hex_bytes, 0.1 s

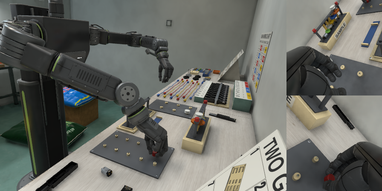R 55 348 487, 0 100 0, 96 0 -26, 8, tips 13 28 105, 20 49 106, 5 49 106, -8 34 50, -18 33 45. L 115 238 964, -12 99 -7, -52 0 85, 18, tips 13 -24 104, 20 -55 106, 5 -55 105, -8 -34 55, -18 -33 50. Base. Camera 377, 2 33 95, 100 -6 0

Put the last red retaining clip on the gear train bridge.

800800800800800800FFF8008008008008008008008008008008008007FD80D7F6800800800800800800C6D800800800800800800800800800800800800800800800800800800
